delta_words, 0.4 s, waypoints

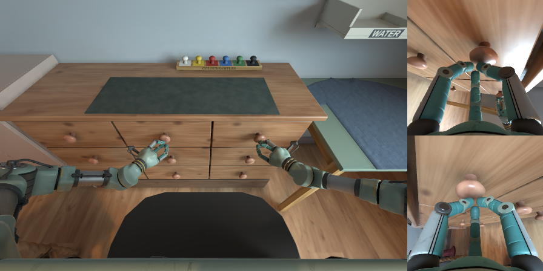R 280 627 457, -44 31 84, 16 95 -27, 7, tips 0 -11 146, 10 6 146, -10 5 146. L -199 628 456, 40 31 86, -11 -92 38, 7, tips 0 11 146, 10 -5 147, -10 -5 147. Base. Head 0 50. Camera 1350, 0 77 64, 100 0 0

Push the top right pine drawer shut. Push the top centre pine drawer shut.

R right 7 up 4 near 30 tipaway 0 open 22t500480503i506503500m494504500 L left 7 up 4 near 32 tipaway 0 open 19t500515502i506496500m494496500 B501500500
